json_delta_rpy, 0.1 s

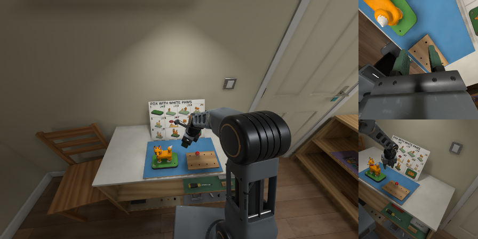R 476 156 189, 9 23 -97, 93 -38 0, 44. Base. Camera 24 171 761, 75 4 -66, 6 -100 0

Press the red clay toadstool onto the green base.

{"arm": {"position": {"x": 4.5, "y": -22.1, "z": -12.5}, "rotation": {"roll": 1.5, "pitch": -0.8, "yaw": -3.7}}}
